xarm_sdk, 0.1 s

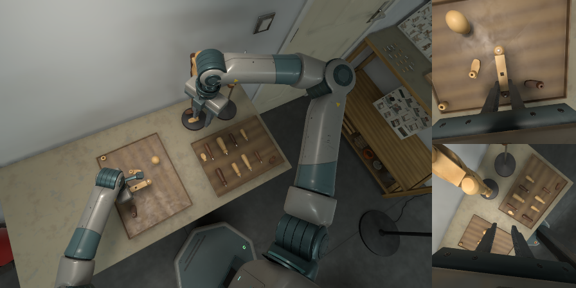R 500 -428 339, -1 3 -100, -99 10 2, 42. L 630 -89 28, 0 0 -100, -88 48 0, 23. Base. Camera 352 -104 1028, 7 -37 -93, -84 -53 14
right.set_servo_cartesian([499.5, -428.2, 338.6, 179.1, 1.8, -95.7])
right.set_gripper_position(277)
left.set_servo_cartesian([630.2, -89.1, 28.0, 179.7, 0.1, -118.5])
left.set_gripper_position(152)
base.move(0.0, 0.0, 0.0)

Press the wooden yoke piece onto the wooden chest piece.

right.set_servo_cartesian([507.3, -413.1, 370.0, 180.3, 8.4, -91.6])
left.set_servo_cartesian([630.1, -89.4, 72.5, 180.7, -1.6, -118.5])
left.set_gripper_position(0)
base.move(0.1, 0.1, 0.0)
